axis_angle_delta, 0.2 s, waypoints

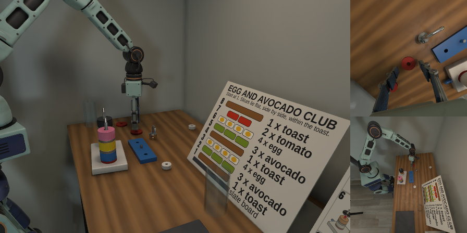R 538 -25 51, -1 0 -100, -69 -73 1, 68. Base. Camera -108 -864 452, 68 65 -34, 69 -73 1

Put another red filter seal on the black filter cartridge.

position: 0.0 0.0 -0.4; rotation: 0.42 -0.51 0.75 0.2
base: 0.0 0.0 0.0
